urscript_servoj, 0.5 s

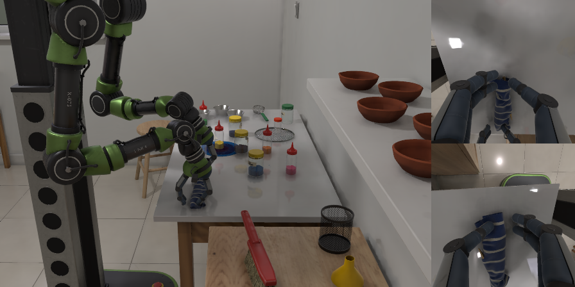R joints -32 -18 118 -13 -74 -152, 332 -79 23, -19 -2 -98, -98 -8 19, 31, tips 0 -25 146, 12 23 147, -12 23 147. L joints -28 -25 127 -17 -66 -153, 345 113 54, -1 -1 -100, 100 -4 -1, 17, tips 0 18 145, 12 -16 147, -12 -16 146. Torso joints 618. Base. Camera 507 -1347 728, -7 93 -37, 100 7 -1
servoj([-0.5552, -0.3102, 2.0621, -0.2302, -1.2992, -2.6614]) # right
rq_move(192) # right
set_thumb([0.000, -0.025, 0.146]) # right
set_index([0.012, 0.023, 0.147]) # right
set_middle([-0.012, 0.023, 0.147]) # right
servoj([-0.4824, -0.4290, 2.2122, -0.2922, -1.1547, -2.6673]) # left
rq_move(221) # left
set_thumb([0.000, 0.018, 0.145]) # left
set_index([0.012, -0.016, 0.147]) # left
set_middle([-0.012, -0.016, 0.146]) # left
set_torso([0.618])
set_base([0.000, 0.000, 0.0000])

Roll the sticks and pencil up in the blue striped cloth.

servoj([-0.5531, -0.3091, 2.0564, -0.2275, -1.2983, -2.6630]) # right
rq_move(187) # right
set_thumb([0.000, -0.027, 0.146]) # right
set_middle([-0.012, 0.024, 0.147]) # right
servoj([-0.4543, -0.3187, 2.1784, -0.1318, -1.2860, -2.6641]) # left
rq_move(213) # left
set_thumb([0.000, 0.020, 0.145]) # left
set_index([0.012, -0.019, 0.147]) # left
set_middle([-0.012, -0.019, 0.147]) # left
set_base([0.000, 0.000, 0.0001])
